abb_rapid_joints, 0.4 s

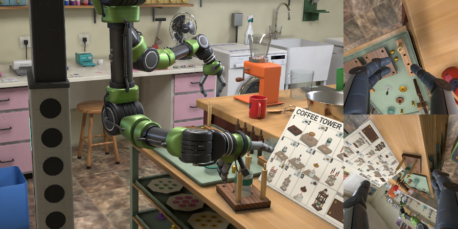R joints 71 -6 104 82 -88 133, 379 -441 226, 57 54 -62, -81 22 -55, 126, tips 0 -75 146, 12 74 147, -12 74 147. L joints 30 31 70 29 -74 132, 640 485 192, -1 0 -100, 96 -29 -1, 41, tips 0 29 146, 12 -29 147, -12 -29 146. Torso joints 710. Base. Camera -198 -1606 725, 28 92 -27, 96 -29 2
T_ROB_R: MoveAbsJ [70.9,-5.8,104.2,82.5,-87.7,132.8], vmax, fine, tool0;
T_ROB_R: g_MoveTo 126.1;
T_ROB_R: Set_thumb [0.0,-74.9,145.6];
T_ROB_R: Set_index [11.5,73.6,146.7];
T_ROB_R: Set_middle [-11.5,73.6,146.7];
T_ROB_L: MoveAbsJ [30.2,31.0,69.8,29.4,-73.7,131.6], vmax, fine, tool0;
T_ROB_L: g_MoveTo 40.7;
T_ROB_L: Set_thumb [0.0,29.2,145.5];
T_ROB_L: Set_index [11.5,-28.5,146.7];
T_ROB_L: Set_middle [-11.5,-28.6,146.4];
Set_torso [709.6];
Set_base [0.0,0.0,0.0];

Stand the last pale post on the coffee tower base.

T_ROB_L: MoveAbsJ [31.6,33.0,60.9,30.6,-67.0,127.8], vmax, fine, tool0;
T_ROB_L: g_MoveTo 41.3;
T_ROB_L: Set_thumb [0.0,29.5,145.6];
T_ROB_L: Set_index [11.5,-28.2,146.6];
T_ROB_L: Set_middle [-11.5,-28.9,146.5];
